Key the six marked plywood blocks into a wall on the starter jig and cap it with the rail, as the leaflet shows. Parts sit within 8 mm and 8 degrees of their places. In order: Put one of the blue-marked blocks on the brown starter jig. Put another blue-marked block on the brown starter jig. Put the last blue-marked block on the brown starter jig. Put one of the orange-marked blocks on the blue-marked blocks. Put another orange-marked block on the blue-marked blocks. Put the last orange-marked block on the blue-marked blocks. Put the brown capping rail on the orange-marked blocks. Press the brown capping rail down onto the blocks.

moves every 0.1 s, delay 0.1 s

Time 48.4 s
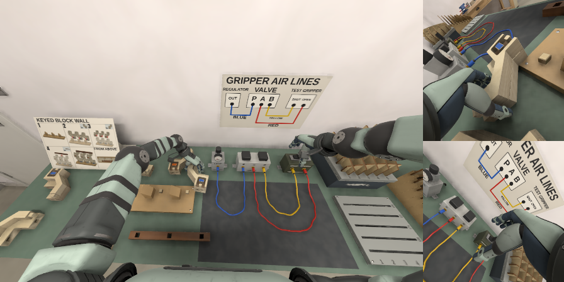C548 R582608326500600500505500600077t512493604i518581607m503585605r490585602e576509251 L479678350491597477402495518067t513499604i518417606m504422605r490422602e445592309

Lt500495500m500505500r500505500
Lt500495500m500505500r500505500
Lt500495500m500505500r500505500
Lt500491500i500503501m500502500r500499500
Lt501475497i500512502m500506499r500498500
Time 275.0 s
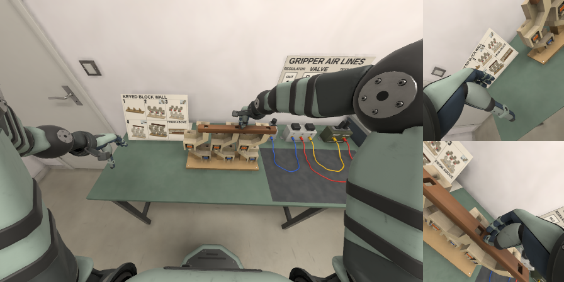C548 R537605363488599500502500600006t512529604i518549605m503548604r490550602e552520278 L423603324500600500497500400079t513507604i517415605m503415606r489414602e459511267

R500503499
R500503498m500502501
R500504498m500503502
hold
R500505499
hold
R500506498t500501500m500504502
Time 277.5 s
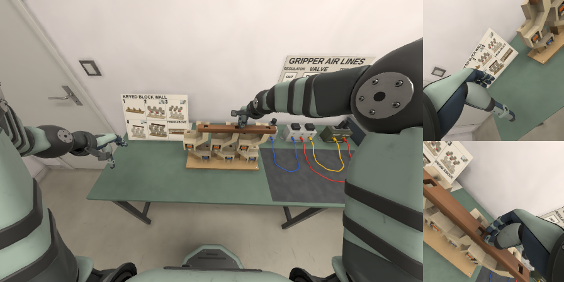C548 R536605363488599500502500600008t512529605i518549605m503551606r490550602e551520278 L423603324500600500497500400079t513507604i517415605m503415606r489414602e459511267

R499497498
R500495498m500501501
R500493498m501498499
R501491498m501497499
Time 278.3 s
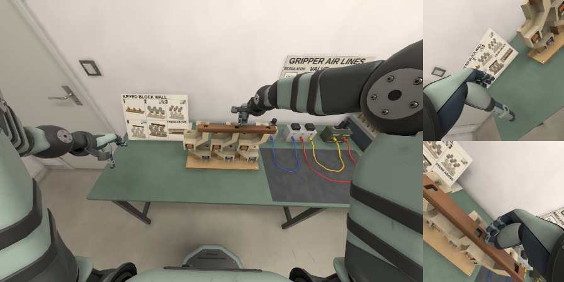C548 R536601363488599500502500600007t512529604i518549605m504549606r490550602e551518276 L423603324500600500497500400079t513507604i517415605m503415606r489414602e459511267

hold
hold
hold
hold
R503495495t500498500i500502500m500502500r500502500
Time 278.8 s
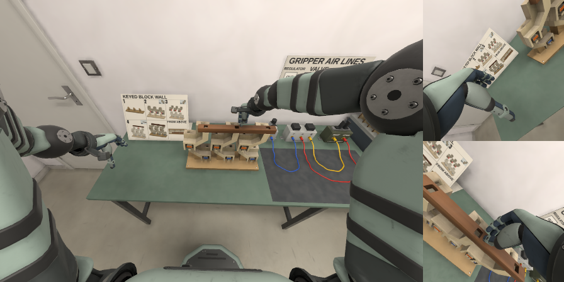C548 R536601363488599500502500600006t512529604i518549605m504549605r490550602e551518276 L423603324500600500497500400079t513507604i517415605m503415606r489414602e459511266

R506490491t500495500i500506500m500506500r500505500
R510486486t500492500i500509500m500509500r500508500
R513486481t500489500i500511500m500511500r500509500
R520490477500500499500t500488500i500511500m500511500r500510500
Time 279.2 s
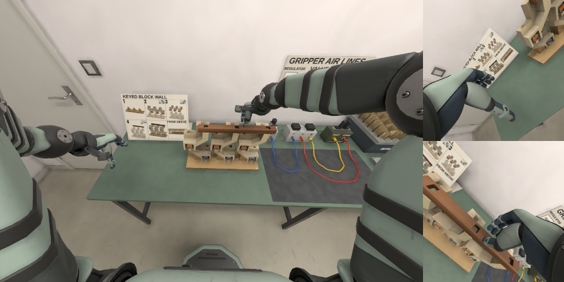C548 R540597357488599500502500600022t512522605i518557605m504557605r490557602e554514270 L423603324500600500497500400079t513507604i517415605m503415606r489414602e459511266

R526496475500500498500t500488500i500511500m500511500r500511500
R530499475500501498500t500488500i500511500m500511500r500512500
R531501475500501498500t500488500i500511500m500511500r500512500
R531501475500500497500t501488500i500512500m500511500r500512500
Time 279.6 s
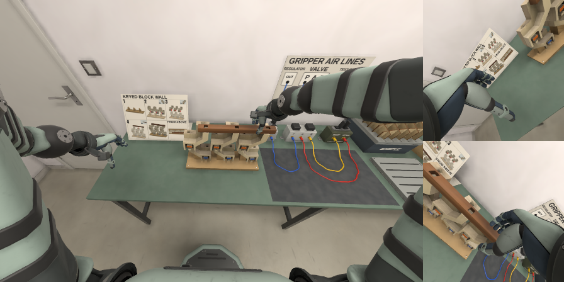C548 R551596348491600500503500600051t512508605i518571605m504571605r490571603e559510261 L423603324500600500497500400079t513507604i517415605m503415606r489414602e459511267

R531502475500500497500t501489500i500512500m500511500r500512500
R529503476500501498500t500489499m500512500r500511500
R528505477500501498500t500491499i500506500m500510500r500509499
R528506477499501497500i500505499m500506500e505497489
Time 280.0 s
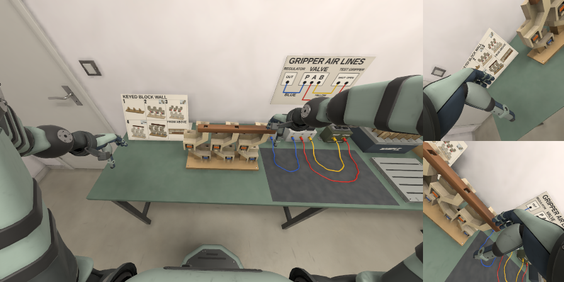C548 R564597338494600501503500600077t512494604i518583605m504585605r490585602e564508255 L423603324500600500497500400079t513507604i517415605m503415606r489414602e458511267

R529506476499500497500e489497494
R528505476500500498500i500502500r500501500e481498498
R528505477500501498500i500501500e485499500
R525503479500501498500e491500500
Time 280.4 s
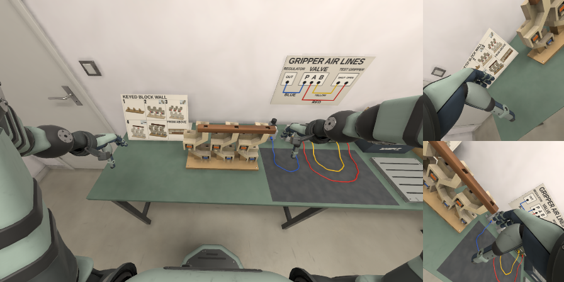C548 R576600328498600500504500600080t513491604i518588605m504587605r490588602e559507252 L423603324500600500497500400079t513507604i517415605m503415606r489414602e459512267

R521502482500500498500e495500500
R516501487
R511501491500500499500
Re499500502
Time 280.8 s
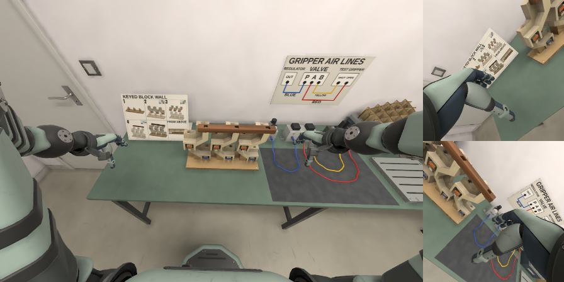C548 R583601322500600500504500600080t513491604i518584606m504587605r490588602e559507251 L423603324500600500497500400079t513507604i517415605m503415606r489414602e458511267

hold
hold
R500500499
hold
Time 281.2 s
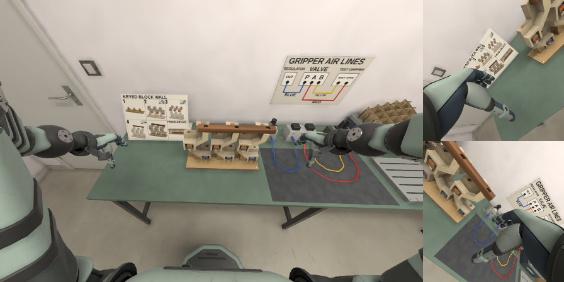C548 R583601322500600500504500600080t513491604i518584606m504587605r490588602e558507252 L423603324500600500497500400079t513507604i517415605m503415606r489414602e459512267

hold
hold
hold
hold
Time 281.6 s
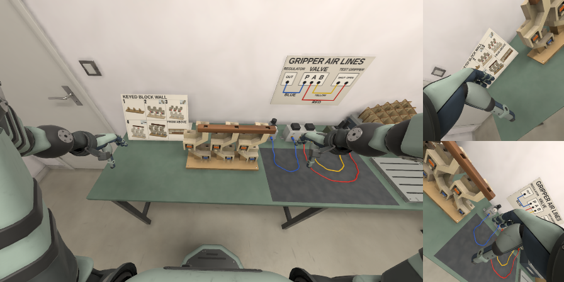C548 R583601322500600500504500600080t513491604i518584606m504587605r490588602e558507252 L423603324500600500497500400079t513507604i517415605m503415606r489414602e458512267

R500499499
hold
hold
hold
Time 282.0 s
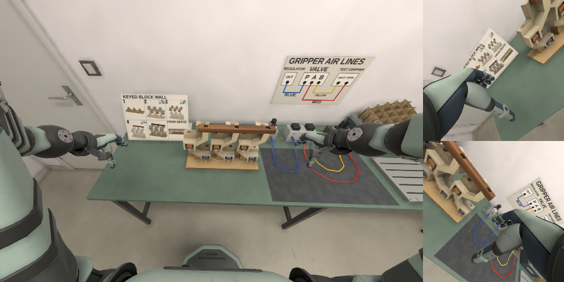C548 R583601322500600500504500600080t513491604i518584606m504587605r490588602e558507252 L423603324500600500497500400079t513507604i517415605m503415606r489414602e458512267

hold
hold
hold
hold
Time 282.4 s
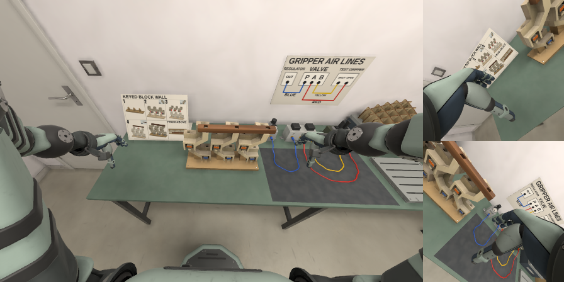C548 R583601322500600500504500600080t513491604i518584606m504587605r490588602e558507252 L423603324500600500497500400079t513507604i517415605m503415606r489414602e458512267

done
